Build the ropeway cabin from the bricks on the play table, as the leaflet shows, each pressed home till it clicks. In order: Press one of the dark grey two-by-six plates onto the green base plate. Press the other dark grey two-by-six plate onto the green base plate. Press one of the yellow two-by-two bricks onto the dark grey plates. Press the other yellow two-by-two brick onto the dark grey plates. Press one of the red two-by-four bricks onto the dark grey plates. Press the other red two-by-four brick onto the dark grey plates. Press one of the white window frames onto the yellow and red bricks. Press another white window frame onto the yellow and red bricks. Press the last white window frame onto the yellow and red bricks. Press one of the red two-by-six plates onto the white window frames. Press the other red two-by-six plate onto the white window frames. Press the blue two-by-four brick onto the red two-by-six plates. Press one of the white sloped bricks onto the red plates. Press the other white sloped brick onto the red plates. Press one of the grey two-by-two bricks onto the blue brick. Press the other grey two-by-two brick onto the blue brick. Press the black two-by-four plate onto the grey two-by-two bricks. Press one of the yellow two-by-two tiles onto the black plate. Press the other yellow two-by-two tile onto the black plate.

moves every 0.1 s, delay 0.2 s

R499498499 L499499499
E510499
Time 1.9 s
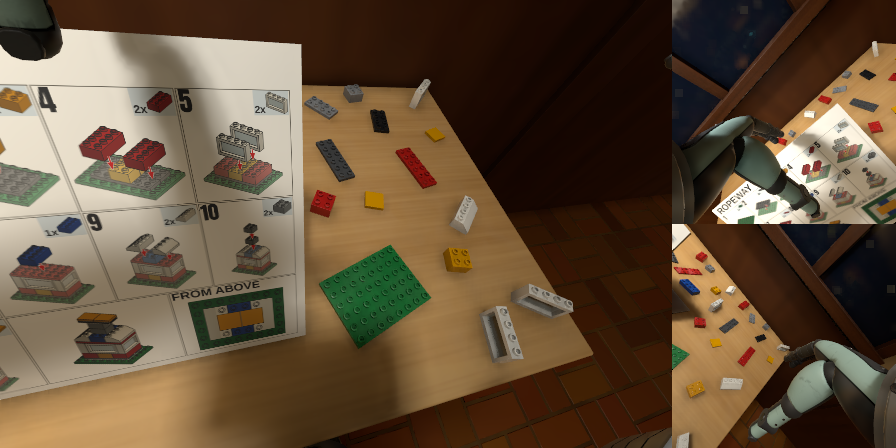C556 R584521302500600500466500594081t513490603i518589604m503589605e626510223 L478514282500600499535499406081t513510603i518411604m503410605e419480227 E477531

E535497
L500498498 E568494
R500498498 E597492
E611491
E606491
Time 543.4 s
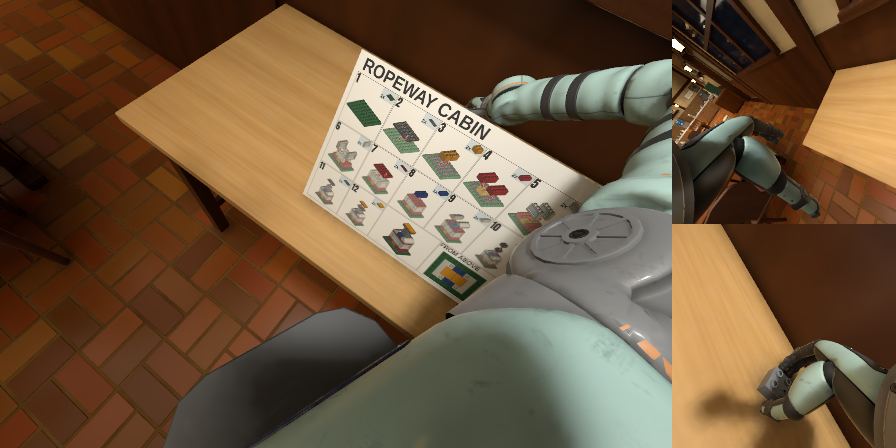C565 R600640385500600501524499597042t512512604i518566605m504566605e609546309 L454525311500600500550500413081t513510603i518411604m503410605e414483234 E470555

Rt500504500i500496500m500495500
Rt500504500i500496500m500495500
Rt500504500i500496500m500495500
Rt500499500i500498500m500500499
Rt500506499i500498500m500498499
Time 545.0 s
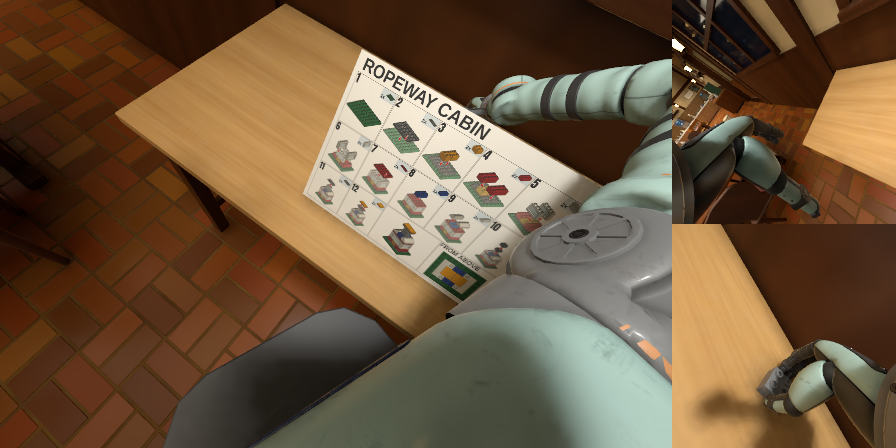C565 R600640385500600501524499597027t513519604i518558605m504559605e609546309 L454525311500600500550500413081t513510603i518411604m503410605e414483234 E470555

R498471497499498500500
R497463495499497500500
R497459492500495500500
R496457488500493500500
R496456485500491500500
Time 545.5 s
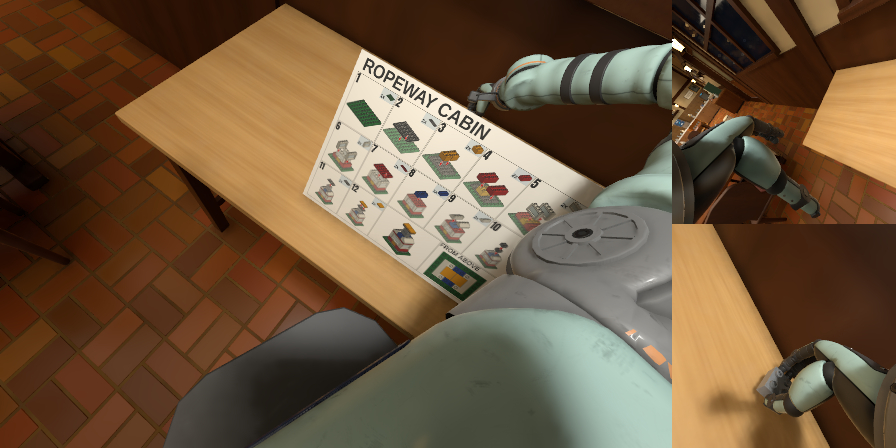C565 R600628384500600500521500598027t513519604i518558605m504559605e610537306 L454525311500600500550500413081t513510603i518411604m503410605e414483234 E470555

R496456481500489500500
R496457479499489500500
R496457478499488500500e504474473
R496458479500488501500
R497463481500490501500
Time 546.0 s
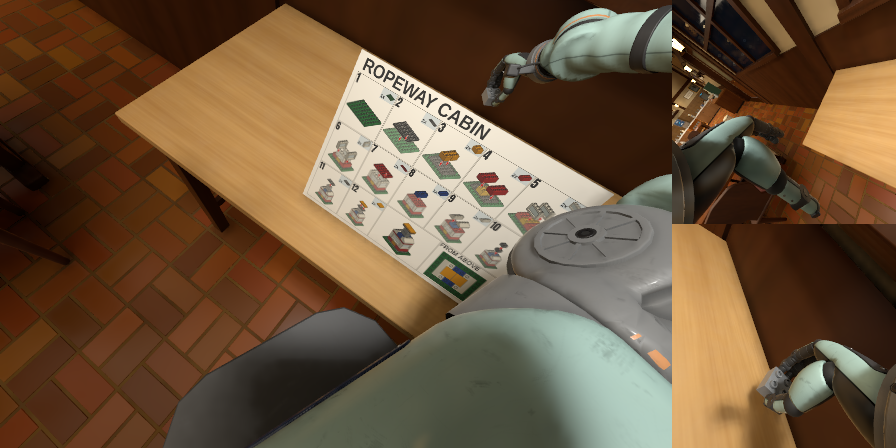C565 R598605377501600500504500600027t513519604i518558605m504558605e613519294 L454525311500600500550500413081t513510603i518411604m503410605e414483234 E470555

R497471484499492500500
R497479489499494500500
R498486494499496501500
R499493497
hold
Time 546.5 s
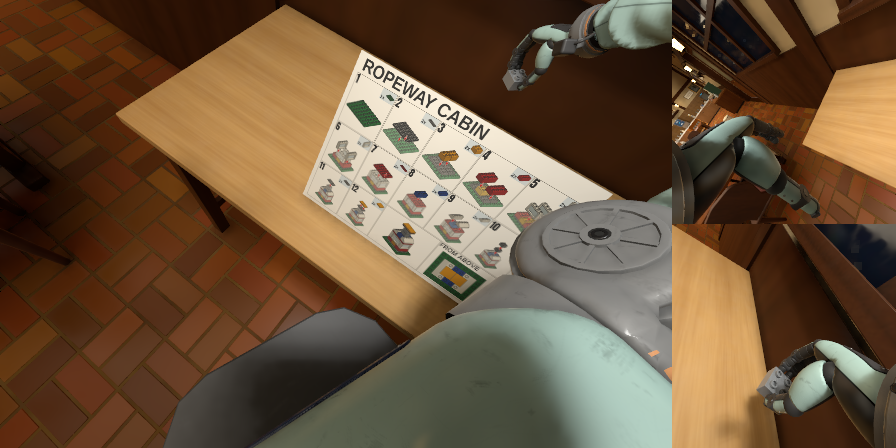C565 R596588368501600500487500599027t513519604i518558605m504558605e614510281 L454525311500600500550500413081t513510603i518411604m503410605e414483235 E470555

hold
hold
B498500497
B493500489
B486500478
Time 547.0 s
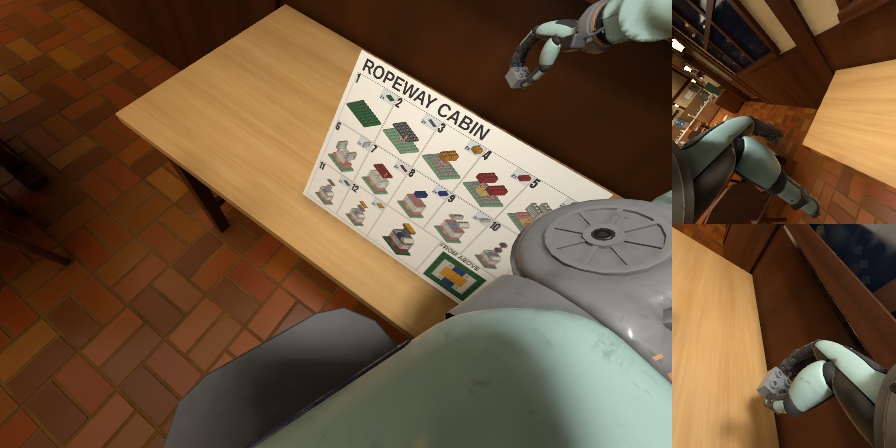C565 R596586368500600499485501599027t513519604i518558605m504558605e614510280 L454525311500600500550500413081t513510603i518411604m503410605e414483235 E470555

B478500466
Rt502516496i499490497 B471500454
B465500445
B460500437
B456500431
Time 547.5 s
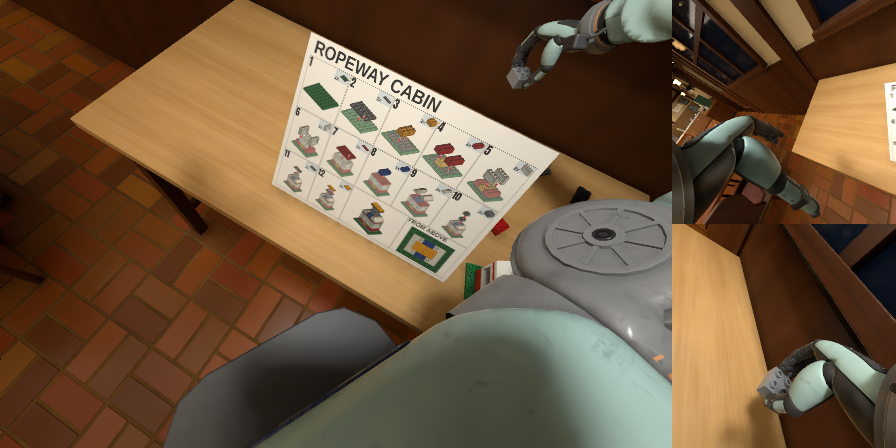C565 R597586367500600499485501599027t513519604i518558605m504558605e612510283 L454525311500600500550500413081t513510603i518411604m503410605e413483233 E470555

B453501427
B452501424
B452501424
B453501426
B455501430
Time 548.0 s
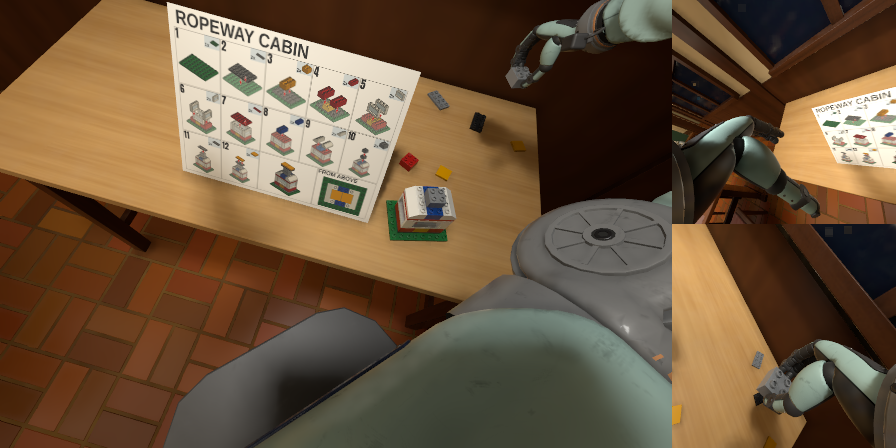C565 R596586367500600500485500599027t513519604i518558605m504558605e610510285 L453525311500600500550500413081t513510603i518411604m503410605e412483233 E470555

B459501435
B464500443
B470500453
B476500463
B483500474
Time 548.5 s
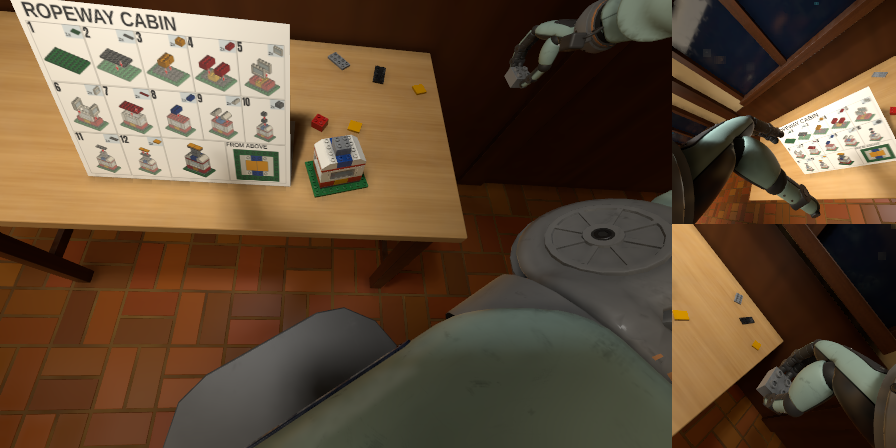C565 R595586368500600500485500599026t513519604i518558605m504558605e611510284 L453525312500600500550500413081t513510603i518411604m503410605e412483235 E470555

B492500486
hold
hold
hold
hold
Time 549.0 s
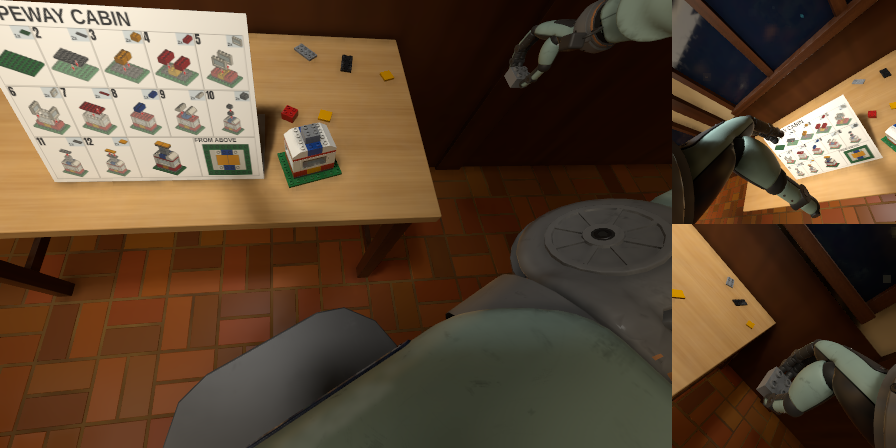C565 R596586368500600500485500599026t513519604i518558605m504558605e614510281 L453525312500600500550500413081t513510603i518411604m503410605e414484235 E470555

hold
hold
hold
hold
hold
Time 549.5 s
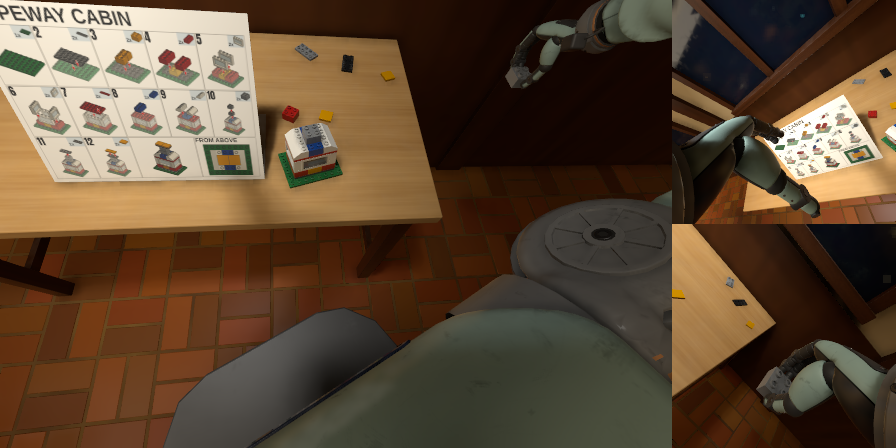C565 R596586368500600500485500599026t513519604i518558605m504558605e614510281 L454525311500600500550500413081t513510603i518411604m503410605e414483235 E470555

hold
R495498497
R487500496500499500500
R476502495500498500500
R466503495500497500500
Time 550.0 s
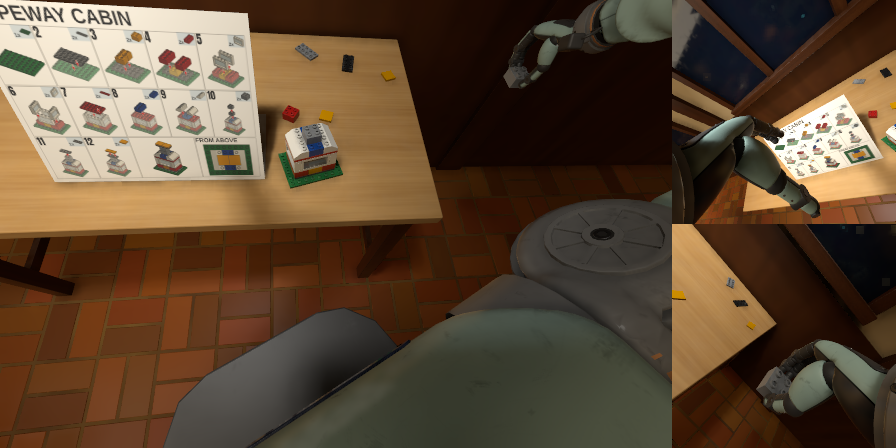C565 R594587368500600500485500599026t513519604i518558605m504558605e614510280 L454525311500600500550500413081t513510603i518411604m503410605e414483235 E470555

R458504494500496500500
R453505493500496500500
R451505492501496501500
R451506493500496501500
R450506494500496500500t500517496m500494499
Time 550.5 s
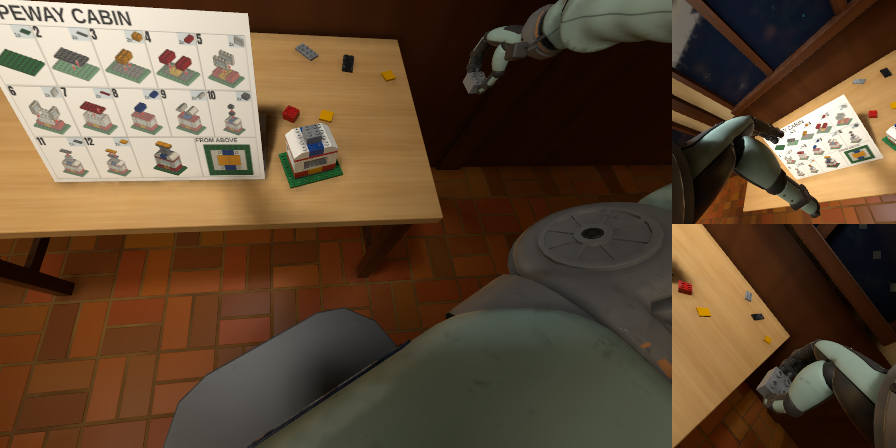C565 R573590365501600499479501598026t513519604i518558605m504558605e613510286 L454525311500600500550500413081t513510603i518411604m503410605e414483235 E470555

R450507494500496500500
R449507493500496501500
R449506493501496501500
R449504493501496501500
R450503493500496500500e480533534
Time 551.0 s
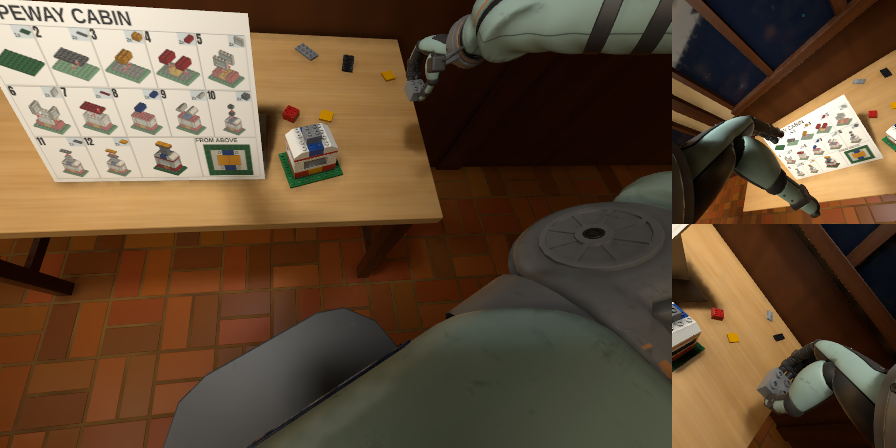C565 R546594362500600499472501596026t512519605i518558605m503558606e611522299 L454525311500600500550500413081t513510603i518411604m503410605e415483235 E470555

R451505491500496500500
R452508490501496500500
R454511488501496501500
R457514486
R463516485501498500500
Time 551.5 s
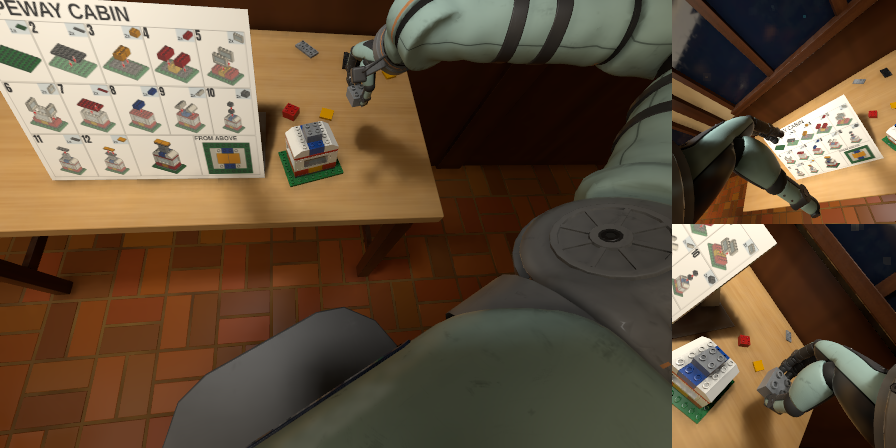C565 R519598358500600500465500594026t512519604i518558605m503558606e601539316 L454524311500600500550500413081t513510603i518411604m503410605e415483234 E470555

R469516486501498500500
R479512489
R488507493
R494503496
hold
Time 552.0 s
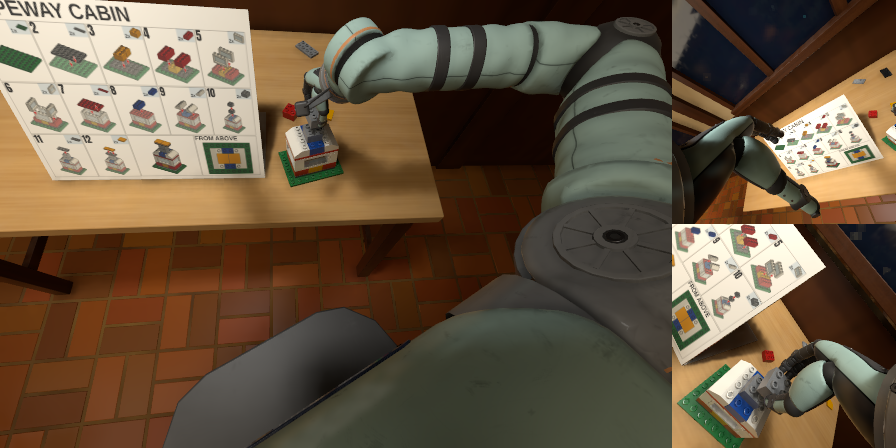C565 R502606352500600501462499593026t512519604i518558605m503558606e586552326 L454524311500600500550500413081t513510603i518411604m503410605e415483234 E470555

hold
Rt502516496m501493498
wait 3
R501499498
hold
R500498499
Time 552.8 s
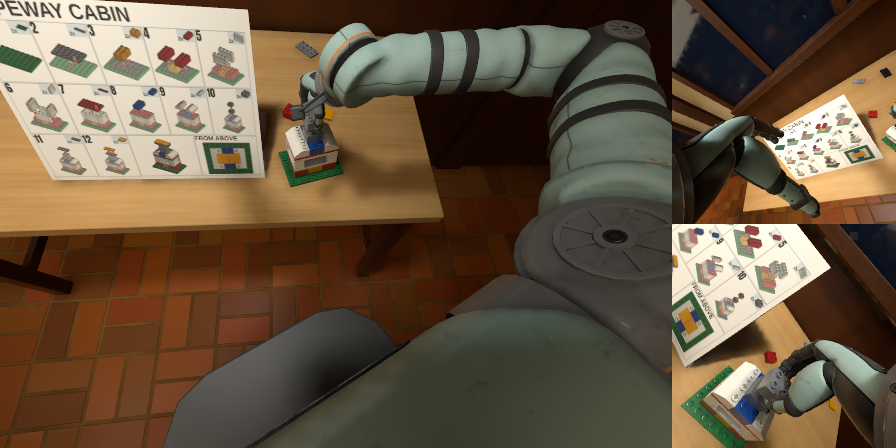C565 R501607351500600501462499592026t512519605i518558605m504558606e585554327 L454524311500600500550500413081t513510603i518411604m503410605e415483234 E470555

hold
R499499499
R500501499501501499500
R500502499501502498500
R499502499501502498500
R500501499
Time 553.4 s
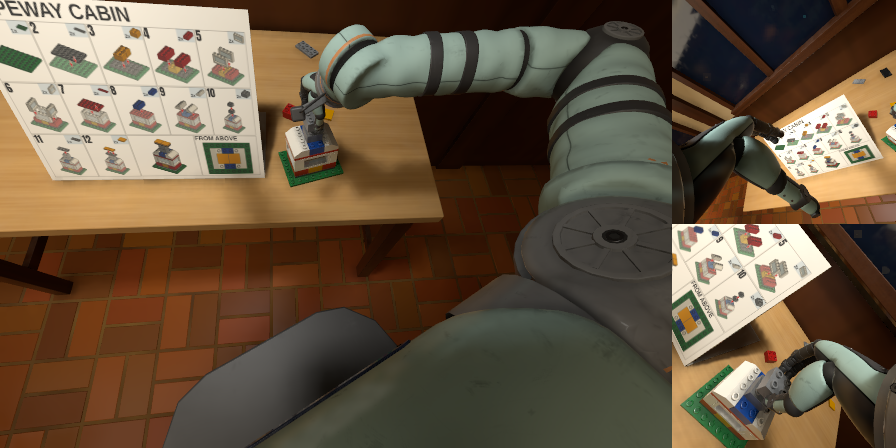C565 R502607351500600502463499593026t512519605i518558605m504558606e585554327 L454524311500600500550500413081t513510603i518411604m503410605e415483234 E470555

R500499499501501499500
hold
hold
R500500498t503517496i499491498
R499500498
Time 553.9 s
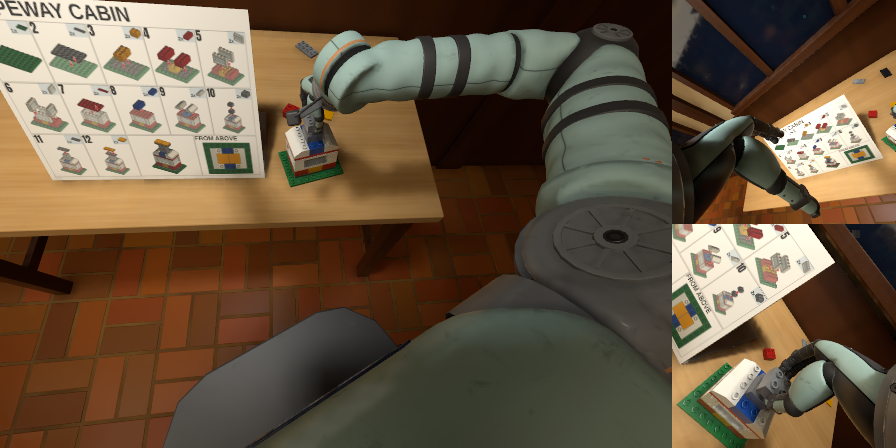C565 R502608351503600503465498594026t512519605i518558605m504558606e583555327 L454524311500600500550500413081t513510603i518411604m503410605e415483234 E470555

R499500498
hold
hold
hold
R500498499500497500500t500516495
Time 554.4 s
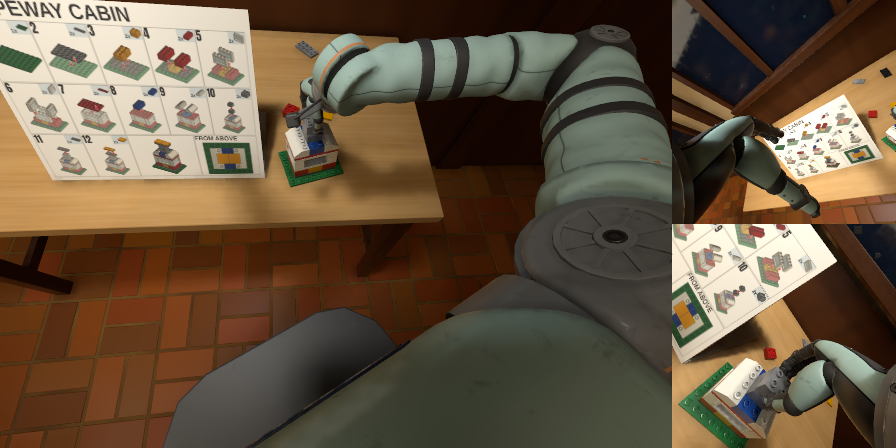C565 R502609351503600503465498594026t514520605i517558605m504558606e583556327 L454524311500600500550500413081t513510603i518411604m503410605e415483234 E470555

R500498498499495501500
R500499498
R500500499500499500500
hold
R500500499
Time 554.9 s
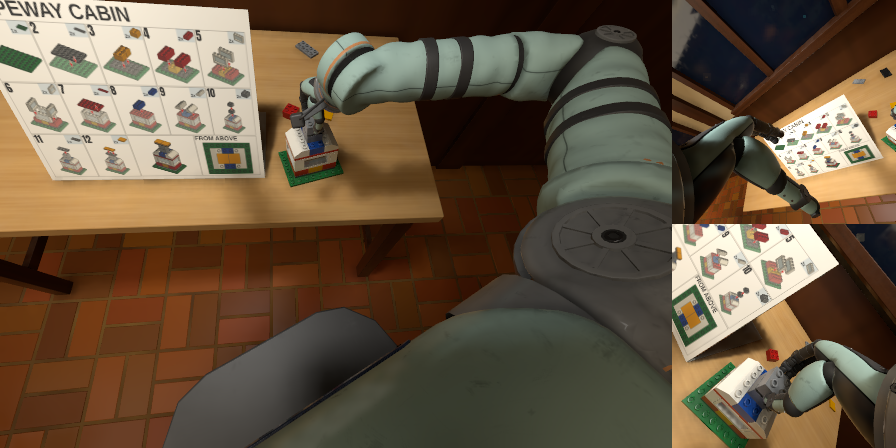C565 R502609351502600502461499592026t514520604i517558605m504558606e584555327 L454524311500600500550500413081t513510603i518411604m503410605e415483234 E470555

R500501499
hold
hold
R500501499t500520495i500487497m500492497
R500502499t500521494i500487496
R500503499
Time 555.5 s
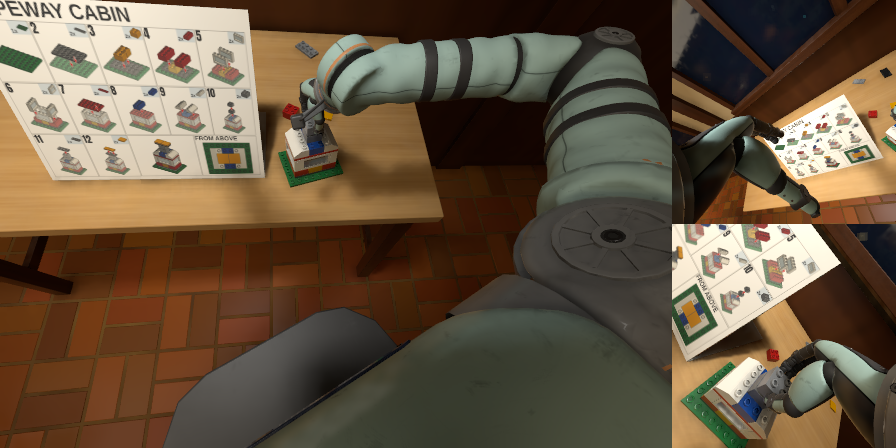C565 R502610351502600502460499592026t514520604i517558605m504558606e584556327 L454524311500600500550500413081t513510603i518411604m503410605e415483234 E470555

R500504499m500492497
R500504499
R500504499
R500504499
R500504499
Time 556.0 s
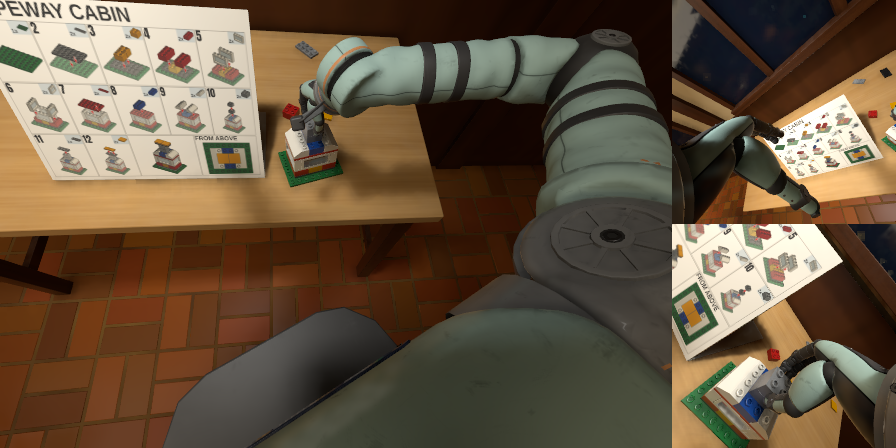C565 R501611351502600502460499592026t513519604i517558605m504557605e584556327 L454524311500600500550500413081t513510603i518411604m503410605e415483235 E470555

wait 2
Rt500511498i500494499m500496499
R500502499t500501500i500500501m500500501
Rt500499500i500501500m500501500
R500501498t500499500i500501500m500502500
R500499498t500498499i500502499m500502499
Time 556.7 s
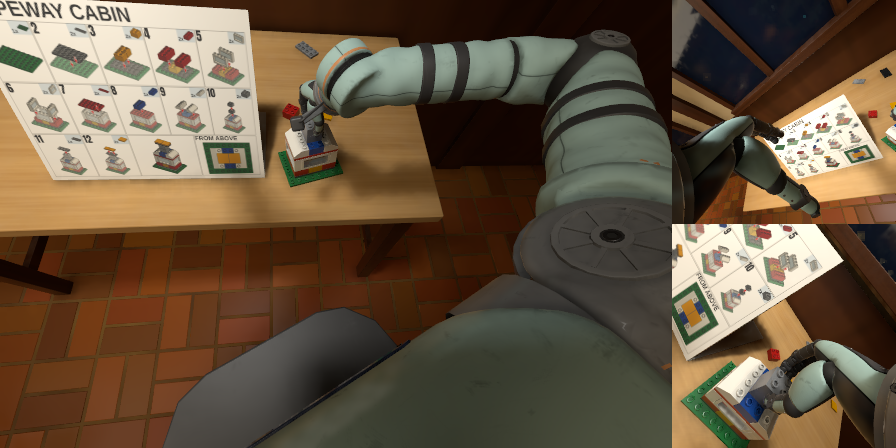C565 R501611352502600502460499592027t513519604i518558605m504558605e584557327 L454524311500600500550500413081t513510603i518411604m503410605e415483235 E470555

Rt500498500i500503500m500503500
Rt500492500i500510500m500509500
Rt500491500i500510500m500510500
Rt500493500i500507500
hold
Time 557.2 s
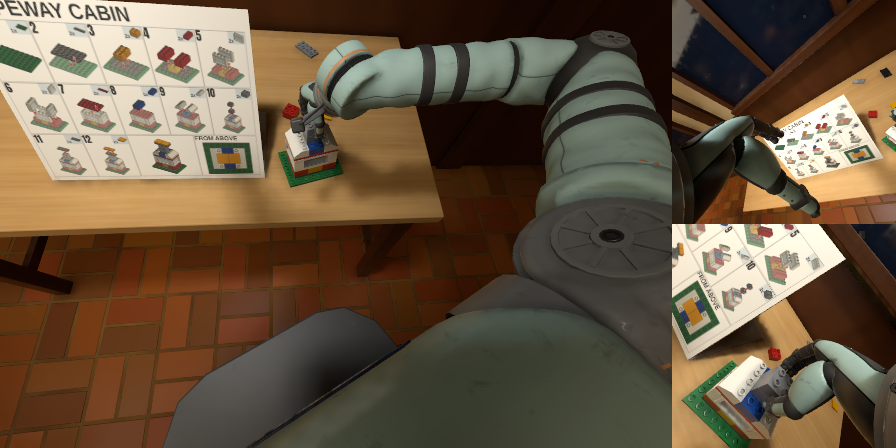C565 R502612351502600502460499592036t513515604i518563605m504563605e584557327 L454524311500600500550500413081t513510603i518411604m503410605e415483234 E470555

R500498499
R500493499
R500488498
R502482499499499501500
R504476501499497501500
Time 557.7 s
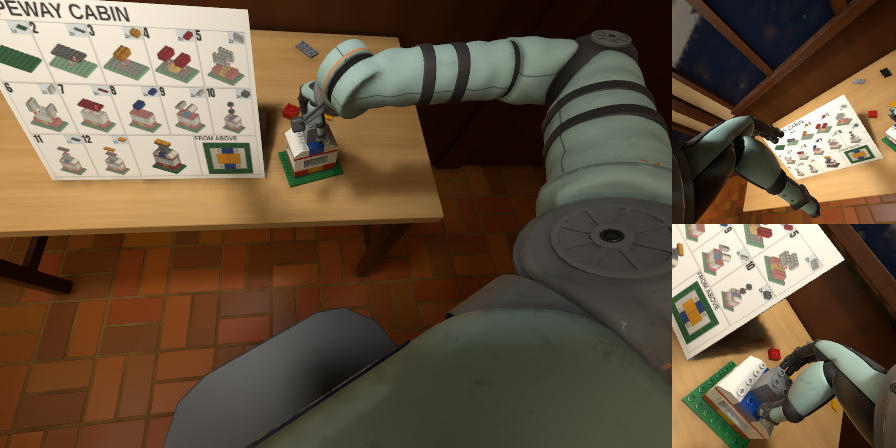C565 R502611351502600502460499592050t513508604i518570605m504570605e584556327 L454524311500600500550500413081t513510603i518411604m503410605e415483234 E470555

R510476503499494501500
R518479506499491500500
R525486509499487500500e526477484
R529494513500485500500
R531500518500484500500
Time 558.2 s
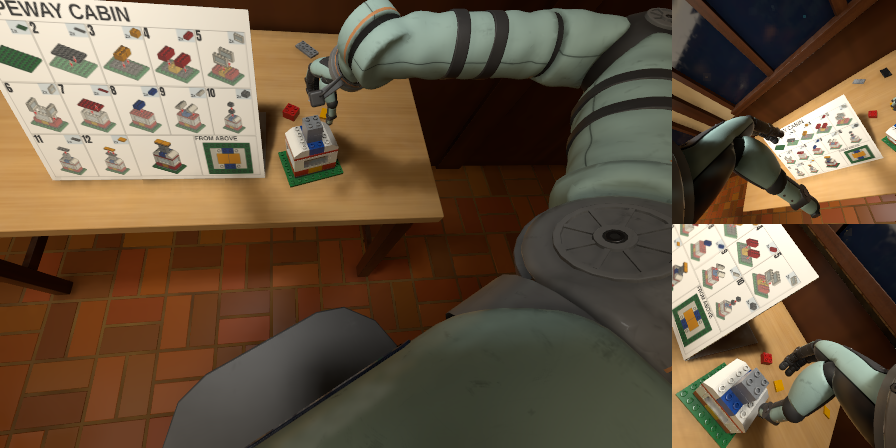C565 R506600353501600501452500588050t513508604i518570605m504570605e591548324 L454524311500600500550500413081t513510603i518411604m503410605e415483234 E470555

R532504523500484500500
R532507527500485500500
R532509530500485500500
R531510531500485500500
R530509530501485500500
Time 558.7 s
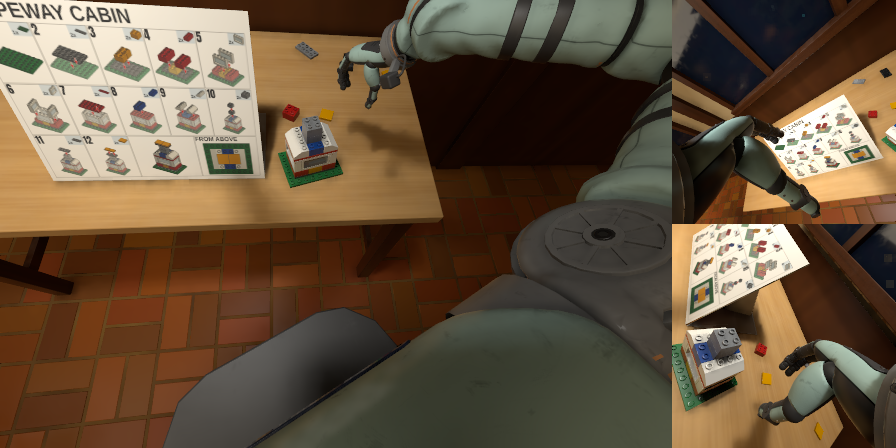C565 R523602365500600500429500570050t513508604i518570605m504570605e603539315 L454524311500600500550500413081t513510603i518411604m503410605e415483234 E470555

R527508526501486500500
R523506521501489500500
R517504514501492500500
R510502508501495499500
hold
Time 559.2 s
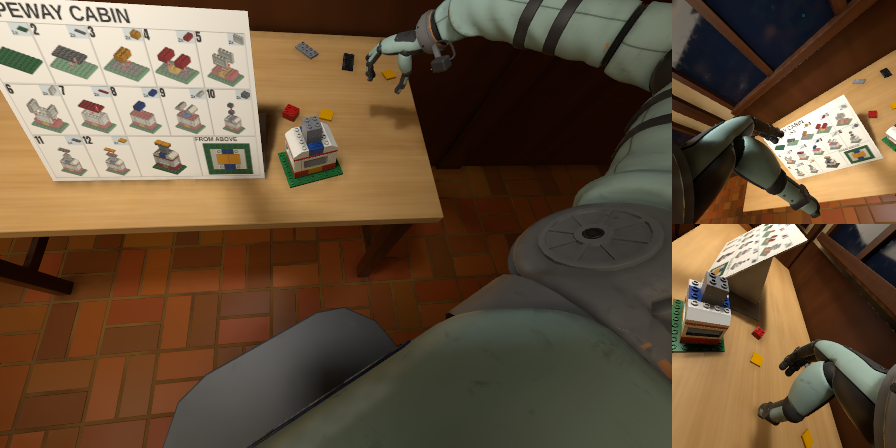C565 R539607381500600500413500550050t513508604i518570605m504570605e603544314 L454524311500600500550500413081t513510603i518411604m503410605e415483234 E470555

hold
R499498498500500500500
hold
hold
R500498499i500501500
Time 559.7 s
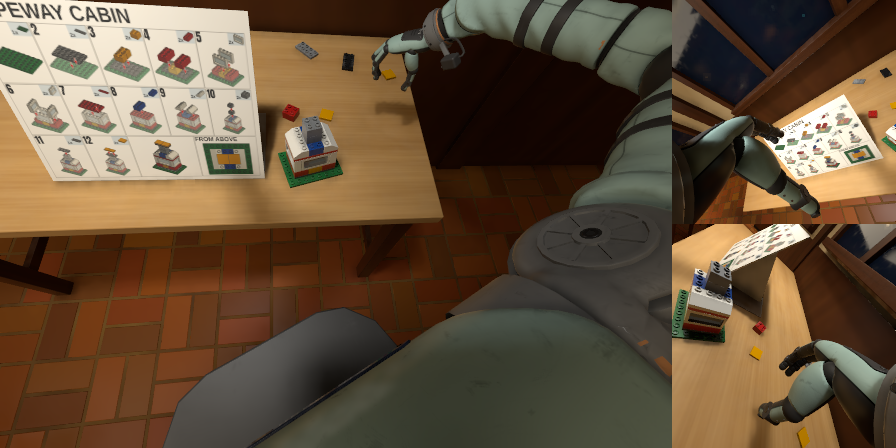C565 R541608383500600500411500546050t513508604i518570605m504570605e603545315 L454524311500600500550500413081t513510603i518411604m503410605e415483234 E470555

Rt500498501i500503501m500496499
Rt500493501i498509501m500485491
Rt500487500i496515500m500469474
Rt500485498i496514498m501473466
Rt500488498i497510498m501482467
Rm500494484
